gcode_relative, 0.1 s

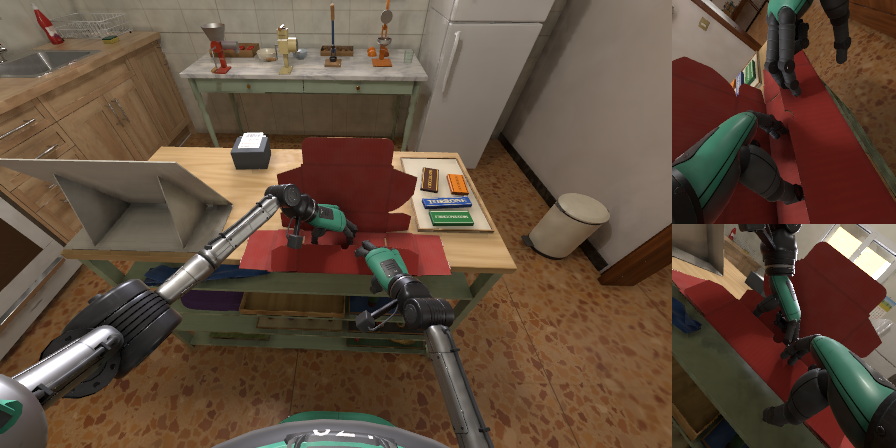R 444 -59 852, 42 17 -89, 83 34 45, 74, tips 15 1 125, 24 92 126, 6 89 125, -10 40 66, -21 39 59. L 547 31 838, 18 1 -98, -16 99 -2, 80, tips 15 1 124, 24 -94 126, 7 -94 125, -10 -41 66, -22 -39 60. Base. Head 2 45. Camera 94 4 1394, 68 3 -73, 4 -100 0

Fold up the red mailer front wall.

T1 G91 G1 X3.7 Y-0.6 Z-4.6 A-0.6 B1.9 C0.0 S76.4
T1 M100 (middle) -0.1 1.0 -0.1
T2 G91 G1 X0.0 Y0.0 Z0.0 A0.0 B0.0 C0.0 S79.2
